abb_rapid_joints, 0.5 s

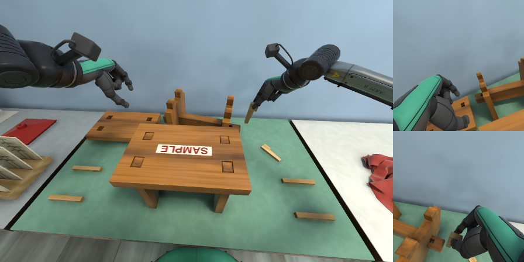R joints 89 63 -78 105 -111 64 -109, 571 -220 1039, 4 39 -92, 95 -30 -8, 2, tips 15 32 124, 16 53 126, 7 45 63, -10 43 56, -22 42 51. L joints 94 79 -72 134 61 -62 66, 478 195 1131, 30 -24 -93, -95 -1 -30, 29, tips 15 -16 125, 15 -77 125, 6 -43 74, -10 -40 66, -21 -39 60. Torso joints 274. Base. Head 0 39. Camera 126 0 1332, 71 0 -70, 0 -100 0
T_ROB_R: MoveAbsJ [89.0,63.2,-78.0,104.6,-110.8,63.8,-109.2], vmax, fine, tool0;
T_ROB_R: g_MoveTo 1.8;
T_ROB_R: Set_thumb [14.9,32.2,124.2];
T_ROB_R: Set_index [16.4,52.6,125.9];
T_ROB_R: Set_middle [6.6,45.3,62.6];
T_ROB_R: Set_ring [-9.7,42.7,56.1];
T_ROB_R: Set_little [-21.6,41.8,50.7];
T_ROB_L: MoveAbsJ [94.1,79.4,-72.1,134.2,61.3,-61.8,65.7], vmax, fine, tool0;
T_ROB_L: g_MoveTo 29.2;
T_ROB_L: Set_thumb [15.0,-16.2,124.5];
T_ROB_L: Set_index [14.7,-77.3,125.1];
T_ROB_L: Set_middle [6.4,-43.5,74.1];
T_ROB_L: Set_ring [-9.9,-40.2,66.0];
T_ROB_L: Set_little [-21.5,-39.0,59.5];
Set_torso [274.4];
Set_base [0.0,0.0,0.0];
Set_head [0.0,39.1];

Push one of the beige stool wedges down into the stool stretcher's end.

T_ROB_R: MoveAbsJ [88.8,60.6,-78.5,104.3,-113.2,63.9,-107.1], vmax, fine, tool0;
T_ROB_R: g_MoveTo 0.0;
T_ROB_R: Set_thumb [19.7,61.1,112.1];
T_ROB_R: Set_index [22.7,23.6,110.9];
T_ROB_R: Set_middle [6.6,44.4,63.2];
T_ROB_R: Set_ring [-9.9,42.9,56.1];
T_ROB_R: Set_little [-21.0,40.9,51.4];
T_ROB_L: MoveAbsJ [94.1,79.4,-72.1,134.1,61.4,-61.7,65.6], vmax, fine, tool0;
T_ROB_L: g_MoveTo 29.6;
T_ROB_L: Set_thumb [15.3,-16.8,123.7];
T_ROB_L: Set_index [14.5,-77.7,125.1];
T_ROB_L: Set_middle [6.4,-43.1,73.9];
T_ROB_L: Set_little [-21.1,-38.3,58.8];
Set_base [-0.1,0.0,0.0];
